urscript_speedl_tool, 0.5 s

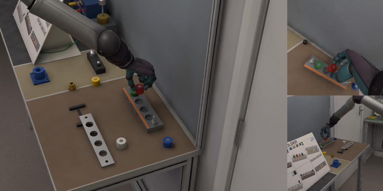R -1 931 1174, 0 100 0, 92 0 39, 23, tips 15 26 124, 23 65 125, 6 63 125, -10 43 56, -22 42 51. Base. Camera 1021, 1 64 77, 100 -1 0

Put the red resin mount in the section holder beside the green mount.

speedl(in_tool([0.000, -0.001, 0.064, 0.00, 0.00, 0.00]), a=5)
rq_move(234)
set_thumb([0.000, 0.000, 0.000])
set_index([0.000, 0.000, 0.000])
set_middle([0.000, 0.000, 0.000])
set_ring([0.000, 0.000, 0.000])
set_little([0.000, 0.000, 0.000])
set_base([0.000, 0.000, 0.000])
